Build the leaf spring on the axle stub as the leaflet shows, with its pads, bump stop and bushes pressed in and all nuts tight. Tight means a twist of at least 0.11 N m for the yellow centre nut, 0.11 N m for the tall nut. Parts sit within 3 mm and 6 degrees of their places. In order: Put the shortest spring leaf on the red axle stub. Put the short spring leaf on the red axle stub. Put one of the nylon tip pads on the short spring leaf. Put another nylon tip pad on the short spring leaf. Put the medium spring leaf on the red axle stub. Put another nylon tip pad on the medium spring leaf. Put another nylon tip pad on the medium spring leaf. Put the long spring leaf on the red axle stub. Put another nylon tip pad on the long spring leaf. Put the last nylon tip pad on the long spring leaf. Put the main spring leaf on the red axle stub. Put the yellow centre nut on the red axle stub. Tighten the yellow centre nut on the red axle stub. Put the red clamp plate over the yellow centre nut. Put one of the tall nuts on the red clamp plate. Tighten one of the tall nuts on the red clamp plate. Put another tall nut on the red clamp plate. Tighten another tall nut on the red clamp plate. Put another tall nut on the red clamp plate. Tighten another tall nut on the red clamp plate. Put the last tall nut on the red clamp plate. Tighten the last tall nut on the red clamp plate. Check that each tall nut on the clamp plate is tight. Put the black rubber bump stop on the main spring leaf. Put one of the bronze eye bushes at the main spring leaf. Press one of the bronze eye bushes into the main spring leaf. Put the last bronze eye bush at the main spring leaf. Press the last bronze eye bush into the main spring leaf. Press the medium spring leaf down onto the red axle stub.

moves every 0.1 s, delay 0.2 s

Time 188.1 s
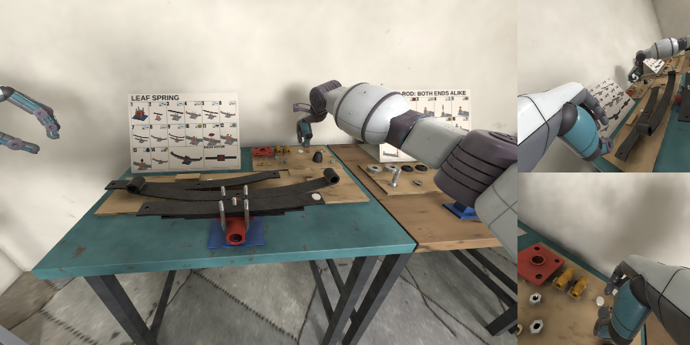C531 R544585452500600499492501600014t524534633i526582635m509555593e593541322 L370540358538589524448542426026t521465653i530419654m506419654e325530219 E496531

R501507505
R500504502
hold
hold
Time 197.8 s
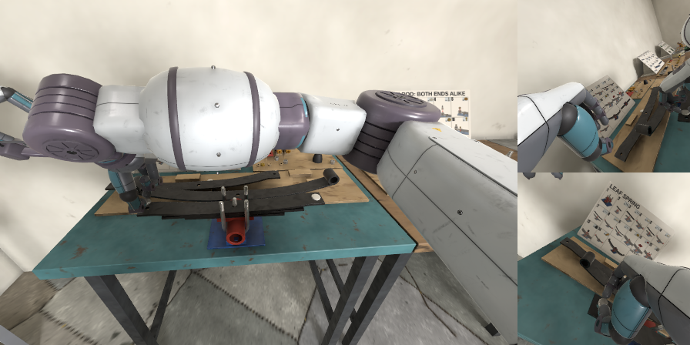C531 R432572340500600500492500600005t524538633i527574636m509554584e548527330 L370541358539589524448542426026t521465653i530419654m506419654e325530219 E496531

hold
hold
hold
R500501501
R499503501
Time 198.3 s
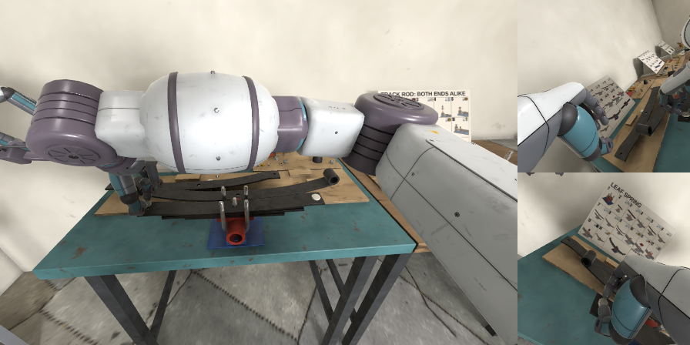C531 R431574340500600500492500600005t524538633i527574636m509554584e548528330 L370541358539589524448542426026t521465653i530419654m506419654e325530219 E496531

R499504501
R499503500
R499503500
R499503499
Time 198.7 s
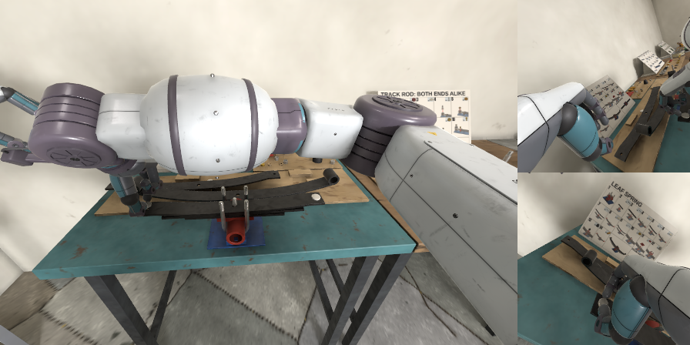C531 R431575340500600500492500600005t524538633i527574636m509554584e547528330 L370541358539589524448542426026t521465653i530419654m506419654e325530219 E496531

R499503500
R499503500
R499503500
hold
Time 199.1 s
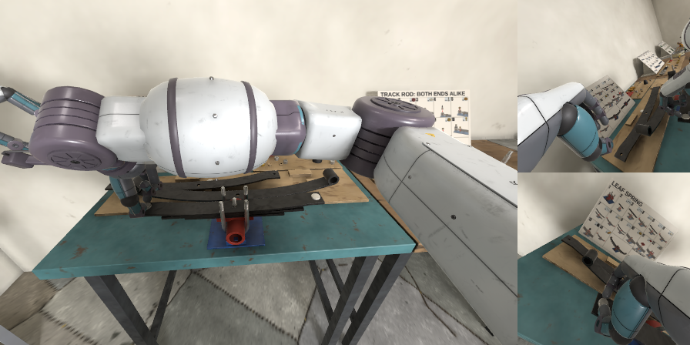C531 R431575340500600500492500600005t524538633i527574636m509554584e547529330 L370541358539589524448542426026t521465653i530419654m506419654e325530219 E496531

hold
hold
R499500500
R500497500
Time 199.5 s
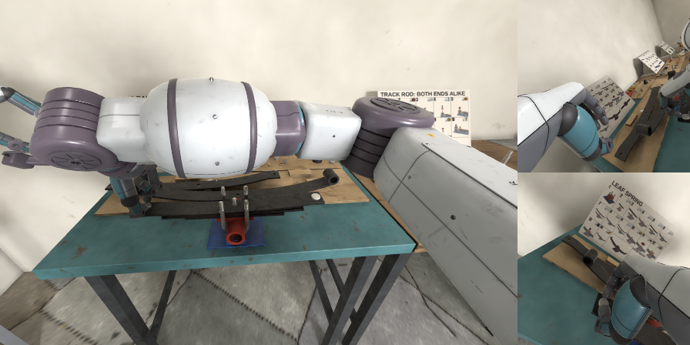C531 R430576340500600500492500600005t524538633i527574636m509554584e547529330 L370541358539589524448542426026t521465653i530419654m506419654e325530219 E496531

hold
R501498500
hold
hold
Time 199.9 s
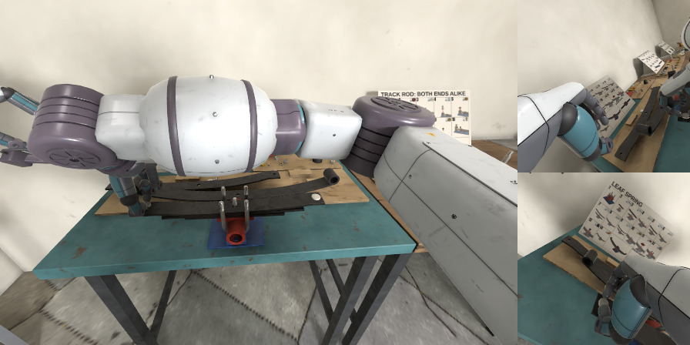C531 R431575340500600500492500600005t524538634i527574636m509554584e547529330 L370541358539589524448542426026t521465653i530419654m506419654e325530219 E496531

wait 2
R500501499
R500502499
hold
R500501500
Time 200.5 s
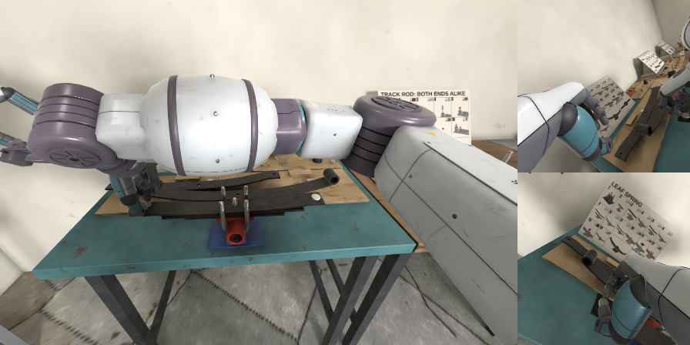C531 R431575340500600500492500600005t524538634i527574636m509554584e547529330 L370541358539589524448542426026t521465653i530419654m506419654e325530219 E496531

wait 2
R500501500
R500502500
R500503500
R500503500
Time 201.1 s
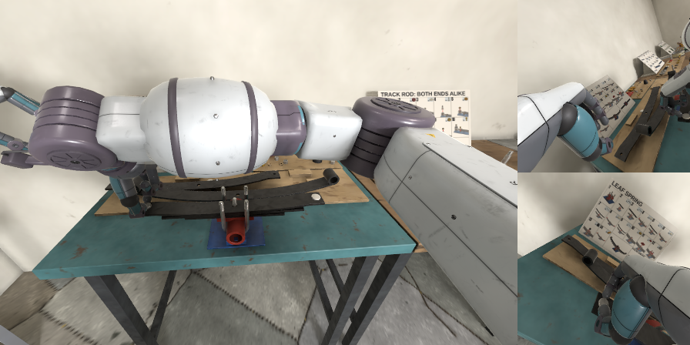C531 R431575340500600500492500600005t524538633i527574636m509554584e547529330 L370541358539589524448542426026t521465653i530419654m506419654e325530219 E496531

R500503499
hold
R501502500
hold
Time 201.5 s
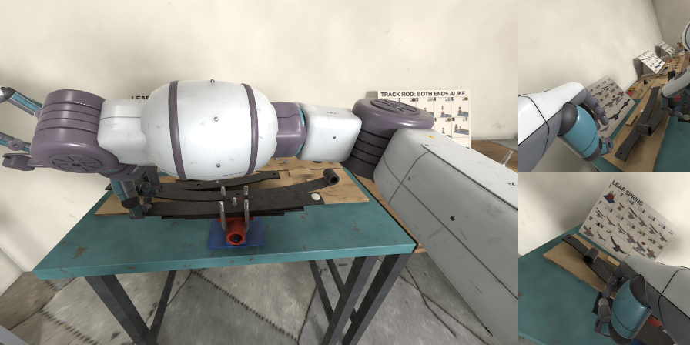C531 R431576340500600500492500600005t524538634i527574636m509554584e547530330 L370541358539589524448542426026t521465653i530419654m506419654e325530219 E496531

R500502500
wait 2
R500501500
hold
R500502500
hold
R500503501e500498500
R500504501
R500504501
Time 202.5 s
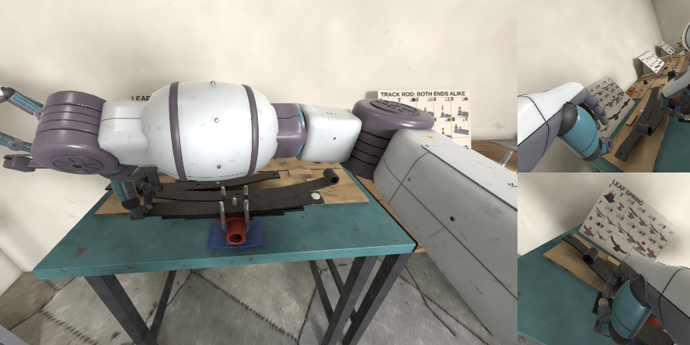C531 R431577340500600500492500600005t524538634i527574636m509554584e547530330 L370541358539589524448542426026t521465653i530419654m506419654e325530219 E496531

R500505501
hold
hold
hold
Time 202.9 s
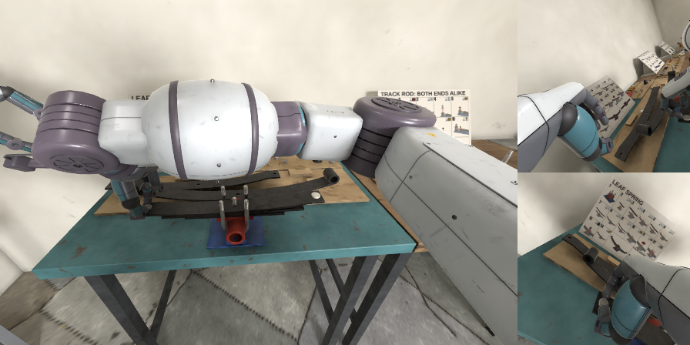C531 R431577340500600500492500600005t524538633i527573635m509554584e547529330 L370540358539589524448542426026t521465653i530419654m506419654e325530219 E496531

R500501500
R500500501
R500499501
R500499501
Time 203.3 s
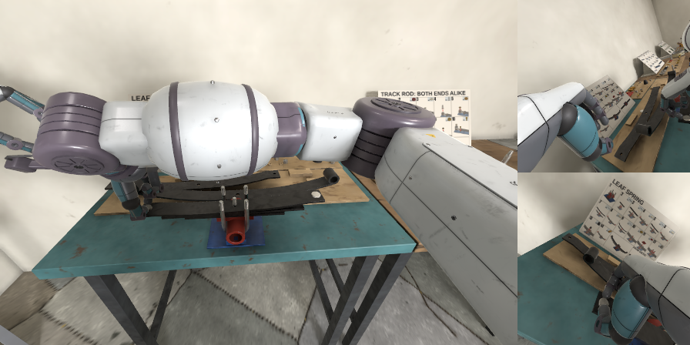C531 R431577340500600500492500600005t524538633i527573635m509554584e547529330 L370540358539589524448542426026t521465653i530419654m506419654e325530219 E496531

R500499501
R500499501
R501498501
R501497501
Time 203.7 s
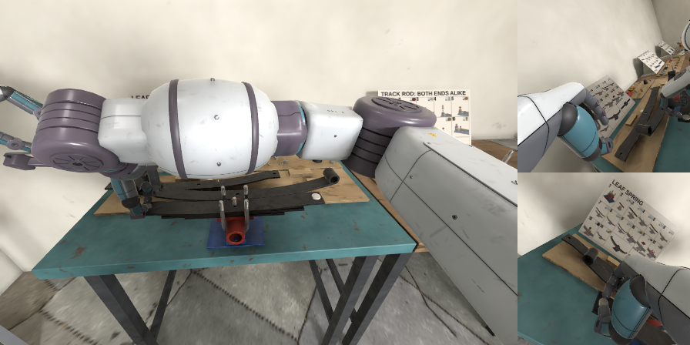C531 R431576340500600500492500600005t524538634i527573636m509554584e547529330 L370540358539589524448542426026t521465653i530419654m506419654e325530219 E496531

hold
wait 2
R500500501
R500501501
R500501500
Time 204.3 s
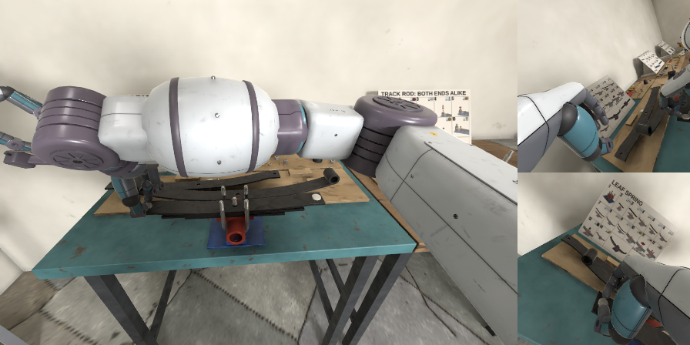C531 R431575340500600500492500600005t525538634i527573636m509554584e548529330 L370540358539589524448542426026t521465653i530419654m506419654e325530219 E496531

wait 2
Rt501502499i500498499
Rt501500500i500499500
R500501500t500499500i500501500
hold
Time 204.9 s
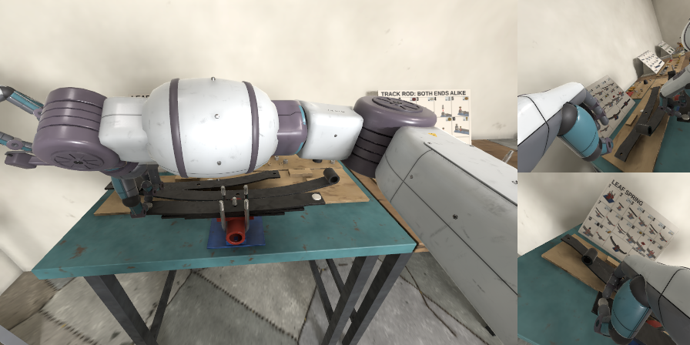C531 R431576340500600500492500600006t525538634i527574636m509554584e548529330 L370540358539589524448542426026t521465653i530419654m506419654e325530219 E496531

Rt500498500i500502500
Rt500498500i500502500
Rt500495500i499507500m500500502
Rt500494500i499509500m500500506
Rt499496500m500500507
Rt499499500m500500506
Ri499502499
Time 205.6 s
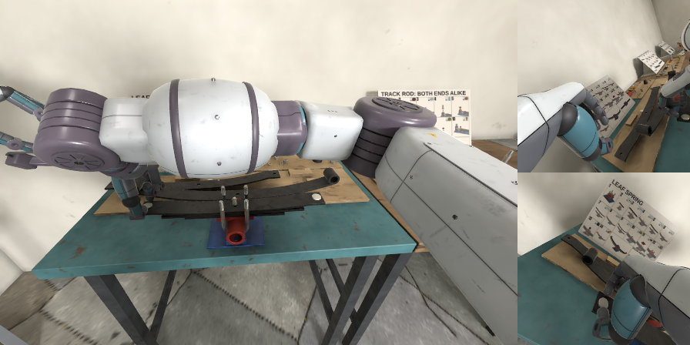C531 R431576340500600500492500600015t525532634i526582636m509554587e548529330 L370540358539589524448542426026t521465653i530419654m506419654e325530219 E496531

Rm500500502
Rt500501500i499500500
hold
Ri500499500
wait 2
R500496500
R500492500
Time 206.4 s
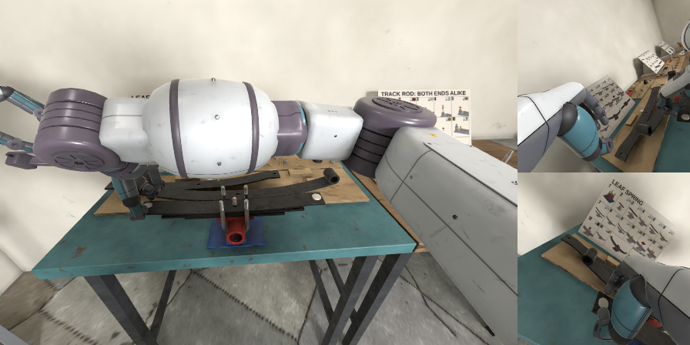C531 R431576340500600500492500600015t524533634i525584635m509554592e548529330 L370540358539589524448542426026t521465653i530419654m506419654e325530219 E496531

R500486500
R501482500e501488499
R504479503
R509479507
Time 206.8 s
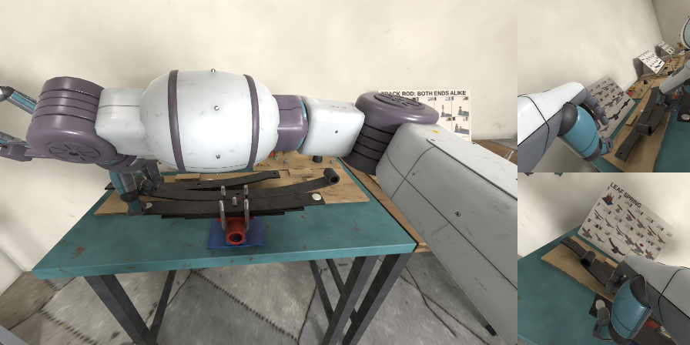C531 R431572340500600500492500600015t524533634i525584635m509554592e548528330 L370540358539589524448542426026t521465653i530419654m506419654e325530219 E496531

R518480513
R527483518
R530486522e531493497
R528488522 Le500499500
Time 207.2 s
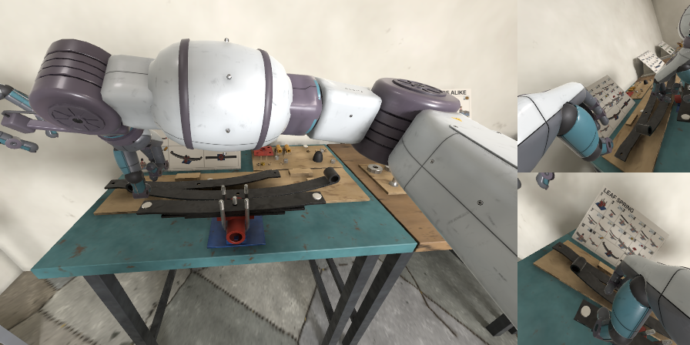C531 R437563344500600500492500600015t524533634i525584635m509554592e552522329 L370540358539589524448542426026t521465653i530419654m506419654e325530219 E496531

R524490519
R520494515
R516491514e517495497
R515494512
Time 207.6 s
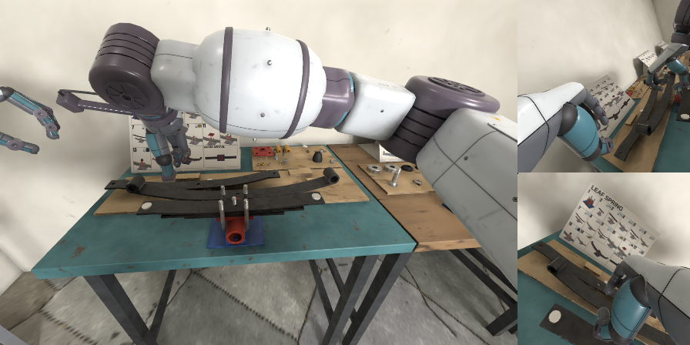C531 R448558353500600500492500600015t524533634i525584635m509554592e563522328 L370540358539589524448542426026t521465653i530419654m506419654e325530219 E496531

R509496507
R503499503
hold
hold
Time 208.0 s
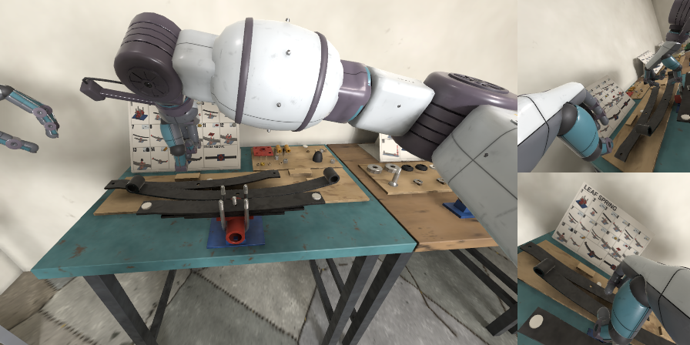C531 R453556357500600500492500600015t524533634i525584635m509554592e569520327 L370540358539589524448542426026t521465653i530419654m506419654e325530219 E496531

hold
Rt500497505i499505507m499500506
Rt500485515i499519517m499503525
Rt500470519i501535518m497529550
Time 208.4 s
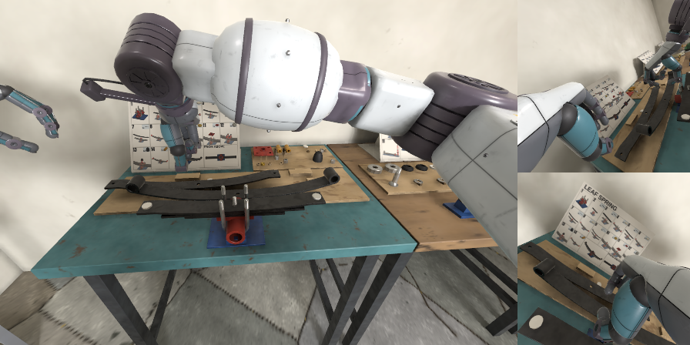C531 R453556357500600500492500600015t524533634i525584635m509554593e569520327 L370540358539589524448542426026t521465653i530419654m506419654e325530219 E496531

Rt499462513i503534510m497567553
Rt499469503i506525501m499563534
Rt498482499m500542511
Rm501520500
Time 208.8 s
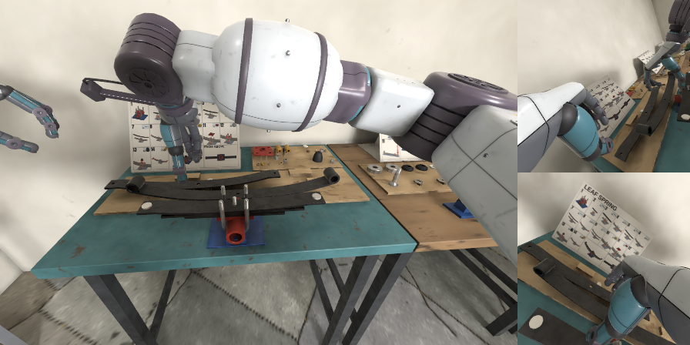C531 R453556357500600500492500600091t523498654i526622655m505598651e569520327 L370540358539589524448542426026t521465653i530419654m506419654e325530219 E496531

Rm500511500
hold
hold
hold
